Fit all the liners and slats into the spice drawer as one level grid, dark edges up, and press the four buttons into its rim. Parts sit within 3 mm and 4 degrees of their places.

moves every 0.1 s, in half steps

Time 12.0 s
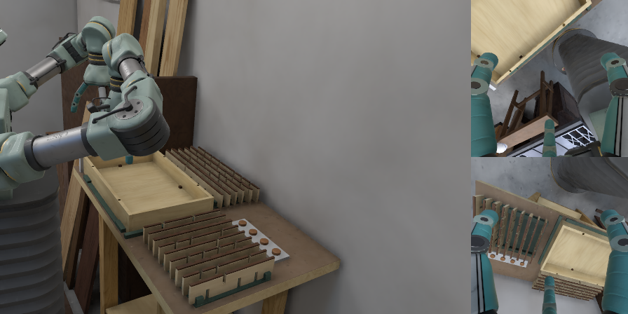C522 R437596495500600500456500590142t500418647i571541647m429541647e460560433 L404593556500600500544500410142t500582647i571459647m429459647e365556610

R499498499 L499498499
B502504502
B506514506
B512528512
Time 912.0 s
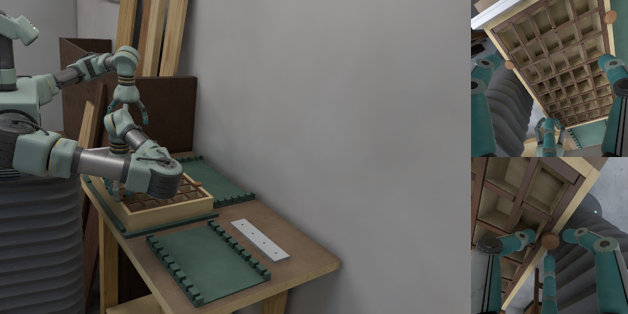C522 R423655542500600500417500444043t500470646i525515646m475515647e464612487 L410620612500600501577499564140t500578647i568461647m433462646e362580659

R499468499
R499466499
R499466499
R497470500
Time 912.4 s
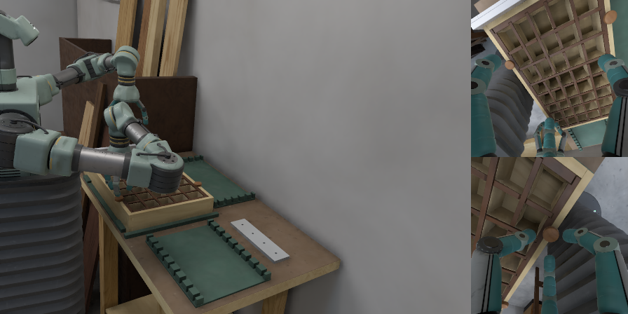C522 R423650542500600500417500444043t500470646i525515646m475515647e464608488 L410620612500600501577499564140t500578647i568461647m433462646e362580659

R496476499
R497482500
hold
R499494499
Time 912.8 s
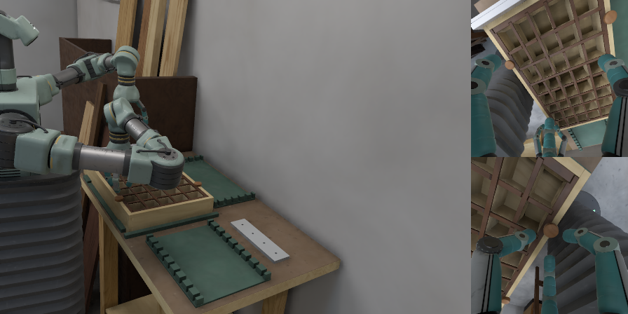C522 R423648542500600500417500444043t500470646i525515646m475515647e465606489 L410620612500600501577499564140t500578647i568461647m433462646e362580659

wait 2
R501490496t500492500i508504500m492505500
R503478494t500483500i515508500m485509500
R510464490t500476500i521512500m479512500
R517454486499502499500t500474500i524514500m476513500
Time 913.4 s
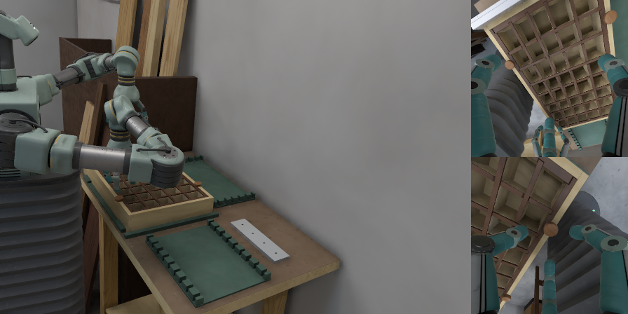C522 R423645542500600500417500444073t500454647i538522647m462522647e465604489 L410620612500600501577499564140t500578647i568461647m433462646e362580659

R531450477499506499500t500475500i524514500m475514500
R544450473500510500500t500473500i524514500m476514500
R555456467500514500500t500473496i524514496m476514495
R562462466500516500500t500477492i524514489m477514489
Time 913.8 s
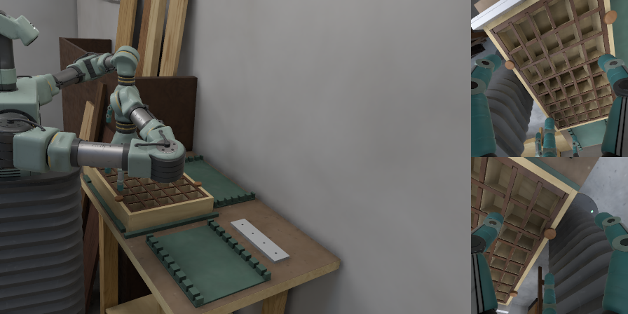C522 R430637538500600500415500448142t500420647i568539647m432539647e466597482 L410620612500600501577499564140t500578647i568461647m433462646e362580659

R564466465500516500500t500482490m483510489
R565468466500518500500t500491494
R565470466500518500500t500494496
R565470466500518500500
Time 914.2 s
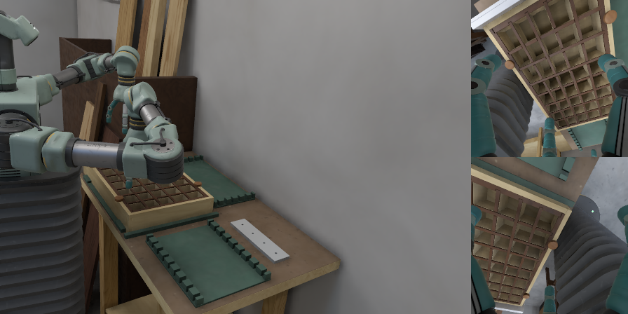C522 R440632533500600500410499455142t500404638i584548637m416549637e466592470 L410620612500600501577499564140t500578647i568461647m433462646e362580659

R565470466501518499500t500499499
R566468464501516499500
R569466464500518497500
R569466464499518499500e491478458
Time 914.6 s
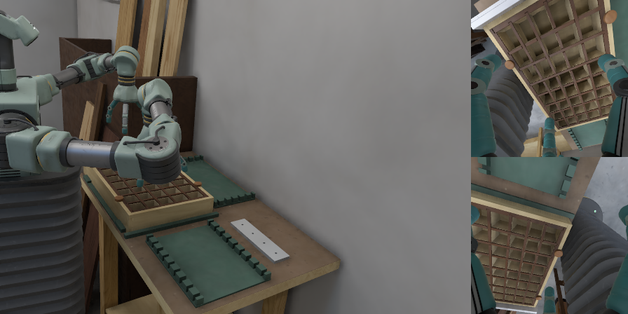C522 R453627527500600500406500466142t500402636i584549637m415549636e465588461 L410620612500600501577499564140t500578647i568461647m433462646e362580659

R568466466499518499500
R564470467500518500500
R559470469500516500500
R552474473500514500500
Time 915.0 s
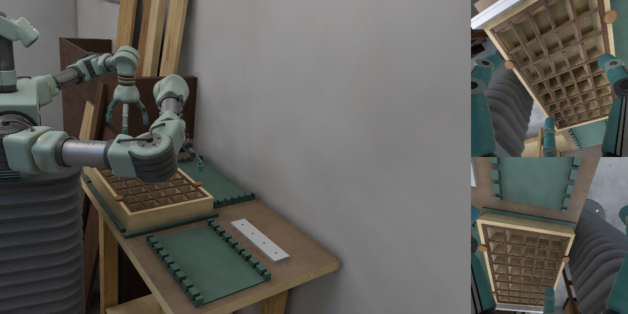C522 R464622521500600500403500476142t500402636i584549636m415549636e463584454 L410620612500600501577499564140t500578647i568461647m433462646e362580659

R540478477499510499500
R528484486500508497500
R514488491
hold
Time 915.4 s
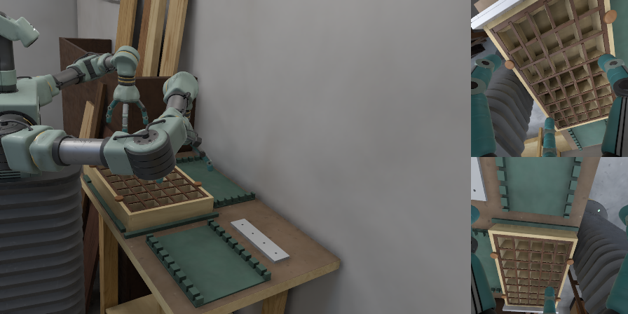C522 R470619518500600500402500481142t500402636i584549636m415549636e462581452 L410619612500600501577499564140t500578647i568461647m433462646e362580659

hold
hold
hold
hold
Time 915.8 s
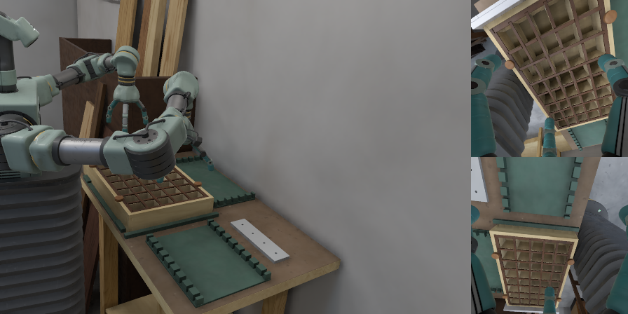C522 R470619518500600500402500482142t500402636i584549636m415549636e462581452 L410619612500600501577499564140t500578647i568461647m433462646e362580659

R497498500
hold
hold
R497498500
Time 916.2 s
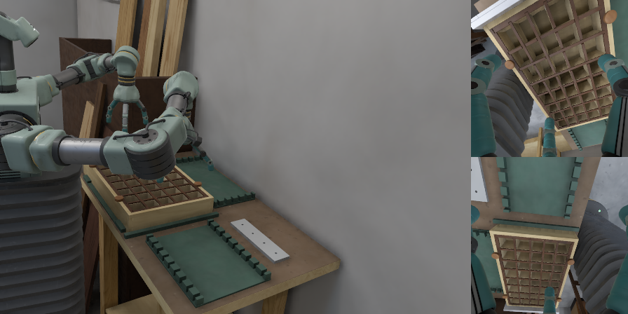C522 R470619518501600500402501482142t500402636i584549636m415549636e462581452 L410619612500600501577499564140t500578647i568461647m433462646e362580659

done
